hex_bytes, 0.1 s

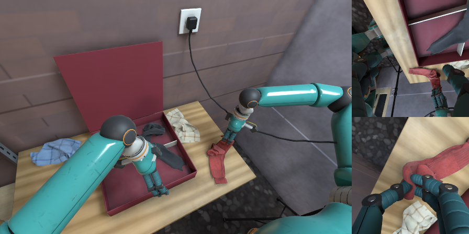R 283 620 429, -4 100 -5, -50 -6 -86, 0, tips 0 -7 144, 12 8 146, -12 8 146. L -6 515 220, 37 93 5, -14 0 99, 110, tips 0 64 146, 12 -63 147, -12 -63 147. Base. Camera 1447, 6 75 65, 100 -8 0

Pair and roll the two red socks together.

80079082679580382DFFF800800800800800800800800800800800800800800800211800800800800800800800800800800800800
